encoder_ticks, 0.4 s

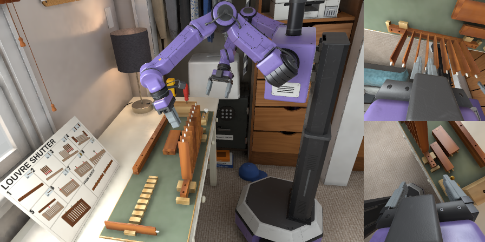R joints 114 28 61 124 -82 -29 20, 371 78 201, 7 64 -77, 99 -12 -1, 94. L joints 136 -1 -41 91 46 -89 -7, 414 468 247, -34 -8 -94, 22 -97 0, 16. Torso joints 765. Base. Camera 5 1208 746, 40 -77 -50, -91 -41 -9
3342,2364,2746,3460,1115,1716,2272,94,3597,2041,1576,3088,2577,1038,1966,16,765,0,0,2048

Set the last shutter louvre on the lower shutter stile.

3342,2363,2746,3460,1115,1715,2273,94,3616,2189,1480,3055,2536,1207,1750,16,765,0,0,2048
